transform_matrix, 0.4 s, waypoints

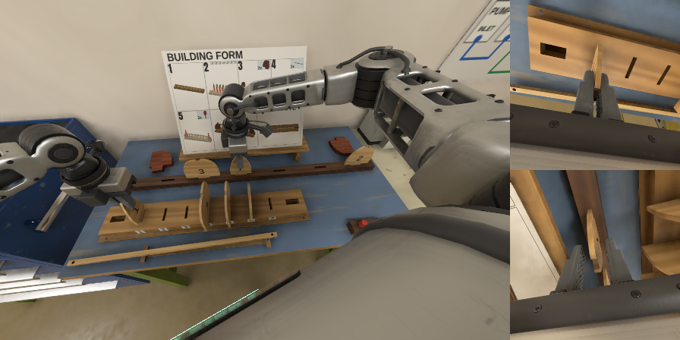R 466 -145 85, 0 0 -100, -95 33 0, 28. L 438 182 98, -1 0 -100, -33 -95 0, 6. Base. Head -25 52. Camera 109 -32 504, 56 -26 -78, -43 -91 0
right matrix: -0.327 -0.945 0.003 0.466 -0.945 0.327 0.000 -0.145 -0.001 -0.002 -1.000 0.085; gripper: 0.028
left matrix: 0.946 -0.325 -0.006 0.438 -0.325 -0.946 0.000 0.182 -0.006 0.002 -1.000 0.098; gripper: 0.006
base: 0.000 0.000 0.000
head: -0.439 0.899

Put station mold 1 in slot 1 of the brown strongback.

right matrix: -0.327 -0.945 0.002 0.466 -0.945 0.327 0.001 -0.145 -0.001 -0.002 -1.000 0.085
left matrix: 0.945 -0.326 -0.006 0.438 -0.326 -0.946 0.001 0.182 -0.006 0.001 -1.000 0.089; gripper: 0.000
